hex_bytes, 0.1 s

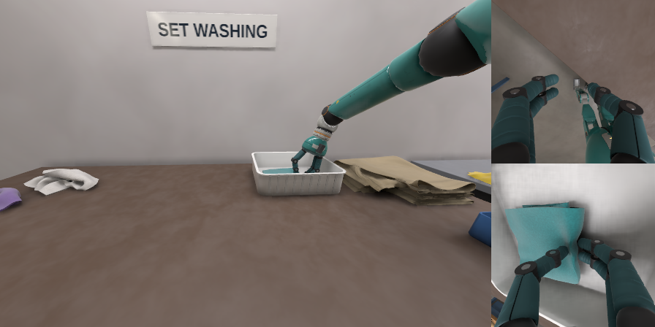R 207 250 573, -38 92 -2, 92 38 4, 14, tips 0 -16 145, 12 15 147, -12 15 146. L -528 45 5, 10 99 9, 73 -14 67, 44, tips 0 31 146, 12 -30 147, -12 -31 147. Base. Head -42 20. Camera 282, 0 34 94, 100 0 0

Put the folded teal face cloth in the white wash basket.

7FF80B7F87448037FECD38007EF7FE800800800800800800800800800800800800A68800800800800800800800800800800800800800800
